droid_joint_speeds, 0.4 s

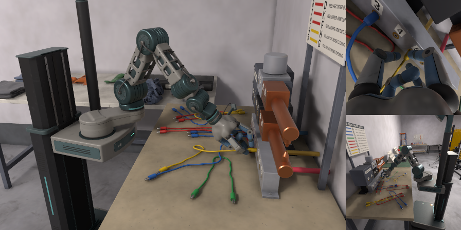R joints -50 70 27 118 -23 -3 63, 676 79 41, 68 16 -72, 23 -97 0, 25, tips 0 -22 157, 28 0 158, 0 22 157, 23 0 98. Torso joints 555. Base. Camera 800 -962 601, -35 86 -38, 93 36 -2

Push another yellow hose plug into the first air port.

[-0.01, 0.11, -0.31, 0.18, -0.06, 0.22, -0.05, 0.84, 0.000, 0.000, 0.000, 0.000, 0.000, 0.000, 0.000, 0.000, 0.000, 0.000, 0.000, 0.000, 0.000, 0.000, 0.000, 0.000]
